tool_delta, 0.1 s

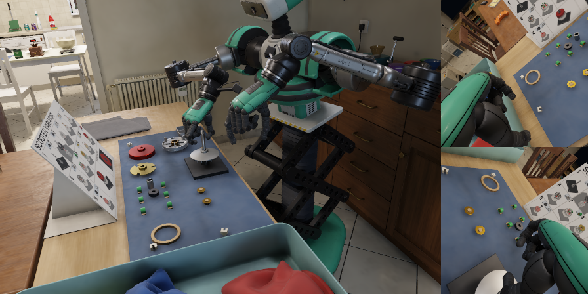R -91 440 977, -2 100 -1, -66 -2 -75, 29, tips 16 15 110, 17 74 107, 6 44 74, -10 40 66, -22 39 60. L 44 314 715, 0 100 0, 98 0 21, 38, tips 15 -10 124, 15 -82 125, 6 -43 74, -10 -40 66, -21 -39 60. Base. Camera 572, -3 43 90, 100 6 0

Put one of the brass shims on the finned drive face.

R513514520499500500495t500504499i500499500m500500500r500500500l500500500 L500500500500500500501t500500500i500500500m500499499r500500499l500500500 B500500500
